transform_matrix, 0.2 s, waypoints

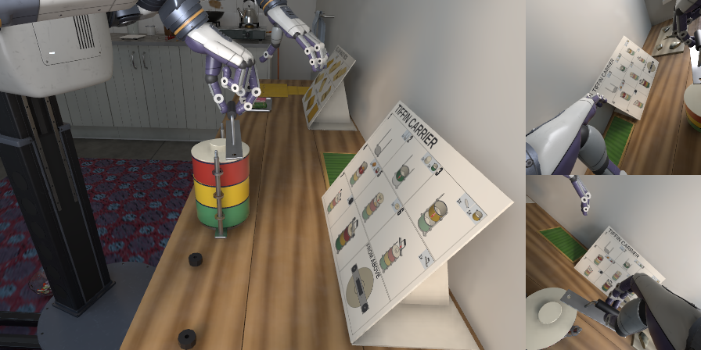R 579 -65 296, 1 0 -100, 89 45 1, 12, tips 15 32 124, 24 59 125, 7 60 125, -10 42 56, -22 42 51. L 578 220 312, 0 0 -100, -96 30 0, 96, tips 15 35 108, 21 -128 108, 4 -128 109, -12 -129 106, -31 -124 85. Base. Camera 867 -586 473, -35 81 -47, 91 41 1
right matrix: -0.451 0.893 0.007 0.579 0.893 0.451 0.000 -0.065 -0.004 0.006 -1.000 0.296; gripper: 0.012; thumb: 0.015 0.032 0.124; index: 0.024 0.059 0.125; middle: 0.007 0.060 0.125; ring: -0.010 0.042 0.056; little: -0.022 0.042 0.051
left matrix: -0.296 -0.955 -0.001 0.578 -0.955 0.296 0.000 0.220 0.000 0.001 -1.000 0.312; gripper: 0.096; thumb: 0.015 0.035 0.108; index: 0.021 -0.128 0.108; middle: 0.004 -0.128 0.109; ring: -0.012 -0.129 0.106; little: -0.031 -0.124 0.085
base: 0.000 0.000 0.000

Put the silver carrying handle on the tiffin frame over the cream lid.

right matrix: -0.443 0.897 0.007 0.547 0.897 0.443 0.000 -0.013 -0.004 0.006 -1.000 0.296; gripper: 0.000; thumb: 0.016 0.041 0.122; index: 0.023 0.054 0.124; middle: 0.006 0.056 0.123; little: -0.022 0.042 0.050
left matrix: -0.296 -0.955 -0.001 0.578 -0.955 0.296 0.000 0.221 0.001 0.001 -1.000 0.312; little: -0.030 -0.124 0.084
